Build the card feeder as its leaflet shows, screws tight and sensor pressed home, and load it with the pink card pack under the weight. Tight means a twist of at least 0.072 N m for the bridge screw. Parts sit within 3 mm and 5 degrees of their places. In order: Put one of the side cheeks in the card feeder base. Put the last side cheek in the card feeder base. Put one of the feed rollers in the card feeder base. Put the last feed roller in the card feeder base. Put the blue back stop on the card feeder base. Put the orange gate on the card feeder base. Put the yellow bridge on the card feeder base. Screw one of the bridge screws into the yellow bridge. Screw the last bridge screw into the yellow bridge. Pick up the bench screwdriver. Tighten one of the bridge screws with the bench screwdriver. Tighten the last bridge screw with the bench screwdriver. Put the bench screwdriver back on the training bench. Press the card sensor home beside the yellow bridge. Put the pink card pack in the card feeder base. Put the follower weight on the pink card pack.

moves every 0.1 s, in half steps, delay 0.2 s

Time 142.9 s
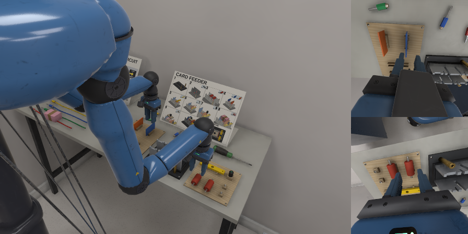C535 R535699439500600499414500551042e476652386 L478690519500600499581500442030e417632468

R499510499 L495500512500490500500
hold
hold
hold
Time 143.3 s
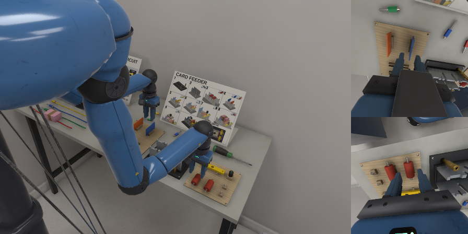C535 R535702439500600500414500551042e476652386 L477690522500600499586500449030e417631469

hold
R500500500
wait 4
R500502500
R500506500
R500514500
R500520500
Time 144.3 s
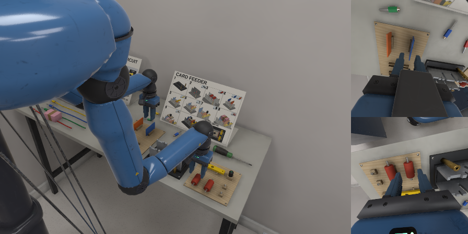C535 R535702439500600500414500551042e476652386 L477690522500600499586500449030e417631469

R501526499
R501528499501500501500
R500528500
R500524500
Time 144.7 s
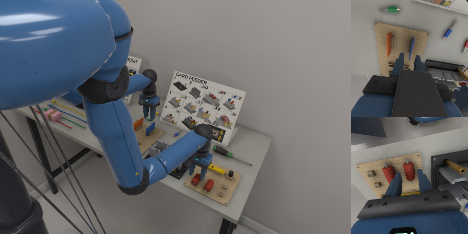C535 R535707439500600500414500551042e476652385 L477690522500600499586500449030e417631469

R500516500
R500508500
R500502500
hold
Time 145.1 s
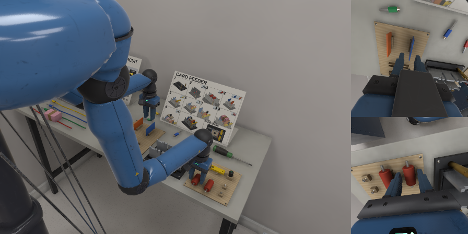C535 R535712439499600500414499551042e476652385 L477690522500600499586500449030e417631469

hold
R500500500500502500460
R500500500500502500460
R500498500500500500460
hold
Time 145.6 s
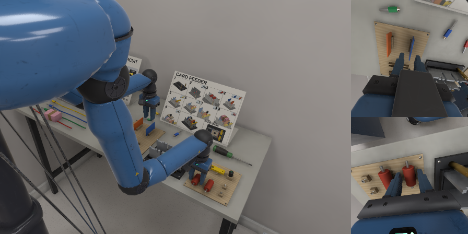C535 R535712439499600500414499551042e476652386 L477690522500600499586500449030e417631469

R500500500500500500469
hold
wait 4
R500492500
R500482500
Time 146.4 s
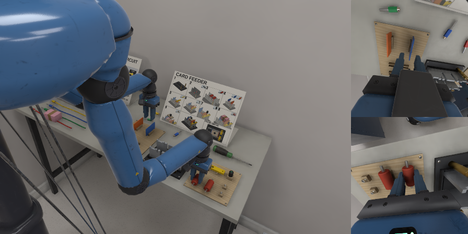C535 R535712439499600500414499551026e476652386 L477690522500600499586500449030e417631469

R499466499
R499452499
R499438499
R499430501
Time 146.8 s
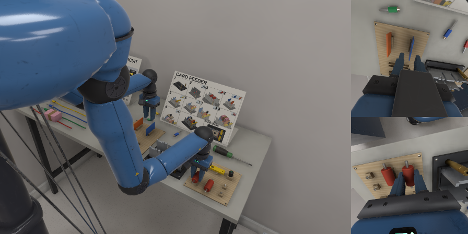C535 R535705439500600500414500551026e476652385 L477690522500600499586500449030e417631469

R489436509
R480450519
R466472531
R451488542
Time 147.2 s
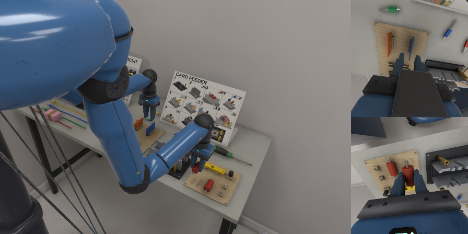C535 R533692441500600500414500551026e477651387 L477690522500600499586500449030e417631469

R443496548
R443498551
R443500551
R443500551
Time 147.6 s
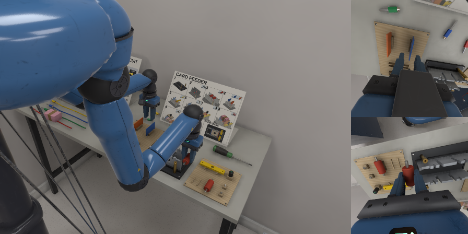C535 R521690451500600500414500551026e475651389 L477690522500600499586500449030e417631469

R444500549
R445498552
R442498555
R442500552
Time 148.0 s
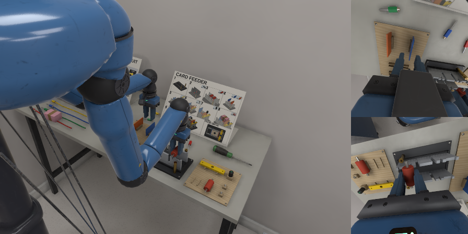C535 R509690463500600500414500551026e474651393 L477690522500600499586500449030e417631469

R455504540
R470508527
R486512512
R497512503
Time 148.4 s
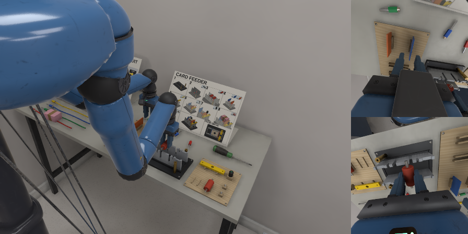C535 R499691472500600500414500551026e473650398 L477690522500600499586500449030e417631469

R500508500
hold
hold
hold
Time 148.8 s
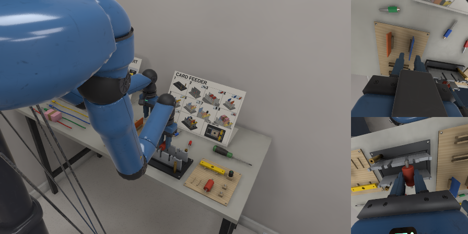C535 R499693472499600500414499551026e473650398 L477690522500600499586500449030e417631469

hold
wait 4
R503500500
R503504500
R500506500
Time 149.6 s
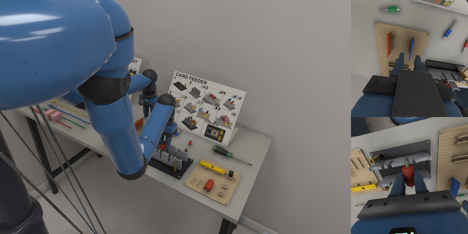C535 R499693472499600500414499551026e473650398 L477690522500600499586500449030e417631469

R500508500
R501516499
R501524499
R500530500
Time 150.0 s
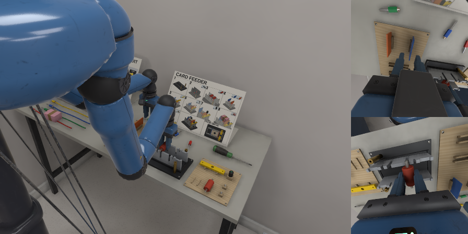C535 R499696472499600500414499551026e473650398 L477690522500600499586500449030e417631469

R500536497
R501534499
R501528499
R501522499
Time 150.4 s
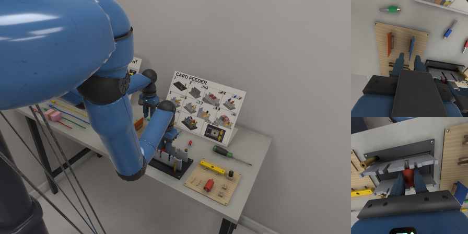C535 R499703472499600500414499551026e472650397 L477690522500600499586500449030e417631469

R501520499
R501514499
R501512499
hold
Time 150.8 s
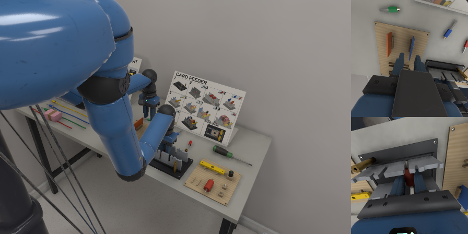C535 R499706472499600500414499551026e472650397 L477689522500600499586500449030e417631469

hold
hold
L503500503
hold
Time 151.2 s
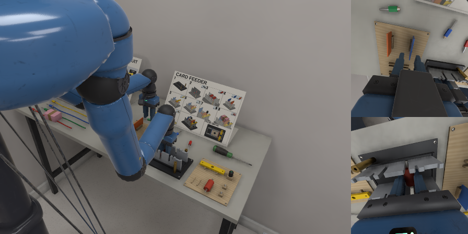C535 R499706472499600500414499551026e472650397 L477689522500600499586500449030e417631469

hold
hold
R501506499500500500515
R503502500500500500511
R503500500
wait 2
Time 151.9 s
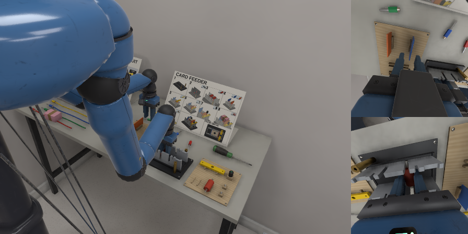C535 R499706473499600500414499551026e472650397 L477689522500600499586500449030e417631469

hold
hold
hold
hold
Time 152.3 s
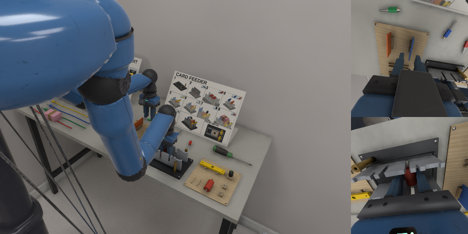C535 R499706472499600500414499551037e472650397 L477689522500600499586500449030e417631470

R499492499
R499482499
R499466499
R500452500
R506444497499500499500
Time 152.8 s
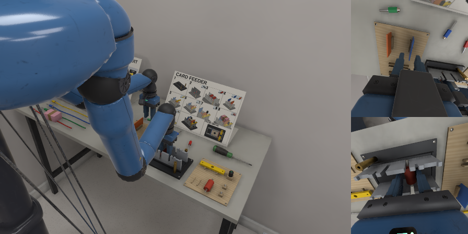C535 R499702472499600500414499551037e472650397 L477689522500600499586500449030e417631470

R514446491
R533464479
R552484466
R562496459
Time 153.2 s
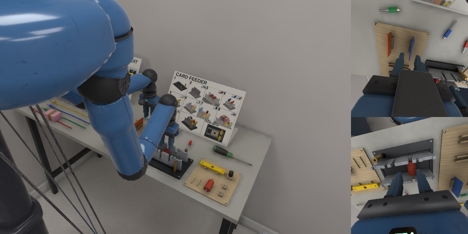C535 R503692470500600500414500551037e473650397 L477689522500600499586500449030e417631470

R564500456
R566500457
R564498459
R562502456
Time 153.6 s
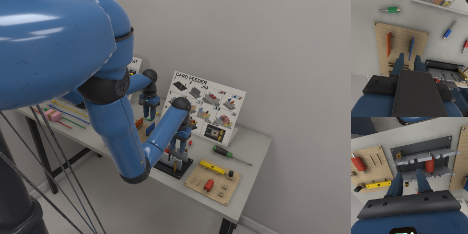C535 R517691461499600500414500551037e476650394 L477689522500600499586500449030e417631470

R561506453
R557514449
R552518445
R551520444
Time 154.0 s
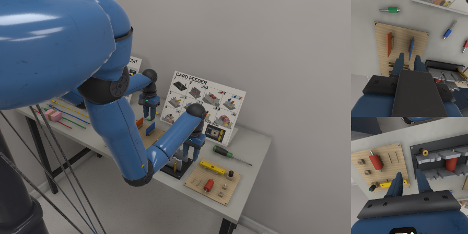C535 R530693450499600500414500551037e479650392 L477689522500600499586500449030e417631470

R551520444
R551520444
R548520447
R538532458
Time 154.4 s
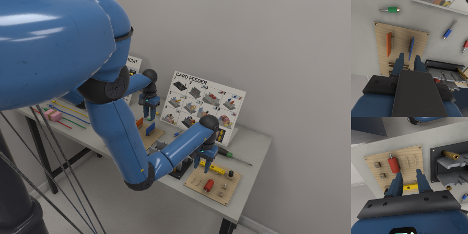C535 R542697438499600500414500551037e480651388 L477689522500600499586500449030e417631469

R527544473
R512550487
R503548497
R500536500
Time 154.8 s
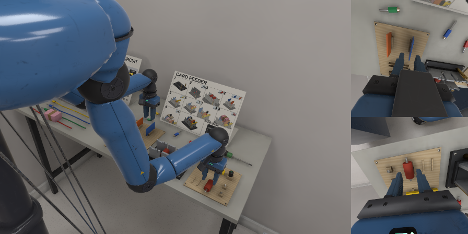C535 R548706431499600500414500551037e482651387 L477689522500600499586500449030e417631469

R500520500
R500508500
hold
hold
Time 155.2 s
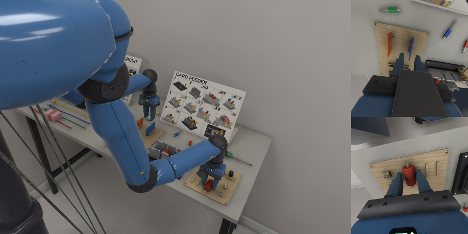C535 R548712431500600500414500551037e482651387 L477689522500600499586500449030e417631469

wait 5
R499500499500500500463
hold
hold
hold
hold
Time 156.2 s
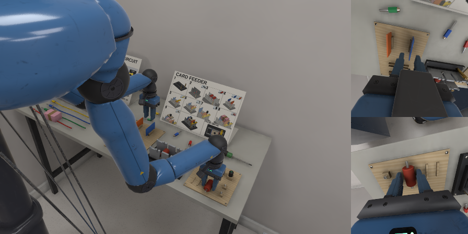C535 R548712431500600500414500551029e481651387 L477689522500600499586500449030e417631470

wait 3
R500492500
R500482500
R499466501
R496452504
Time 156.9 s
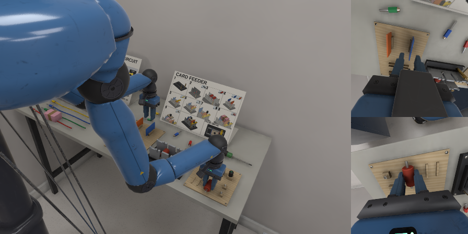C535 R548711431500600500414500551026e481651387 L477689522500600499586500449030e417631470

R484446515
R470448527
R458458537
R450464546
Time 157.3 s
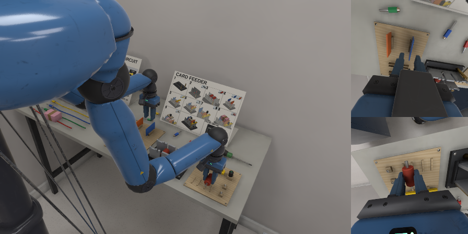C535 R546701434500600500414500551026e480651387 L477689522500600499586500449030e417631470

R444468549
R444472549
R443478551
R443484554
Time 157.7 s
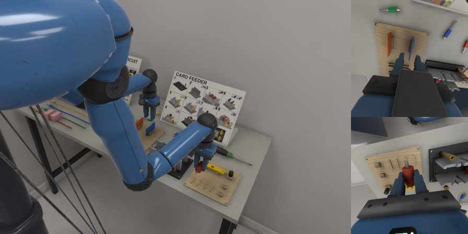C535 R534693444500600499414501551026e478651389 L477689522500600499586500449030e417631470

R442492552
R439496553
R438498554
R439500553
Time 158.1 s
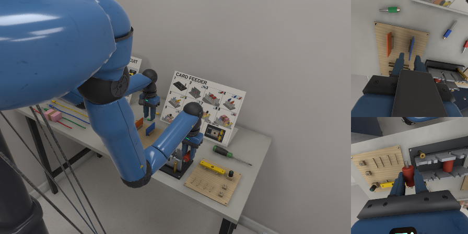C535 R522690455500600499414501551026e476650393 L477689522500600499586500449030e417631470

R451506542
R467512527
R485514511
R496514502
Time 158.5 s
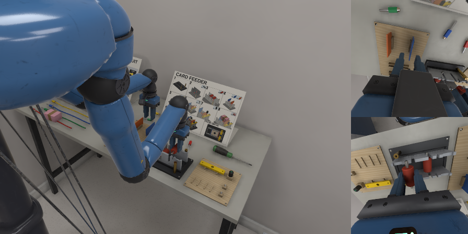C535 R510691466500600499414501551026e475650396 L477689522500600499586500449030e417631470

hold
R501502499
hold
hold
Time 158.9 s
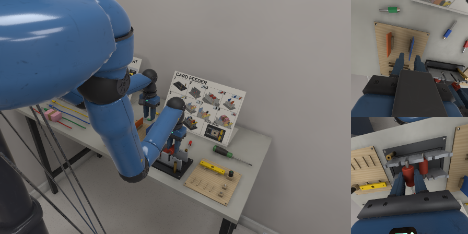C535 R509694466500600500414500551026e474650396 L477689522500600499586500449030e417631469

hold
hold
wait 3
R499502501
R499504501
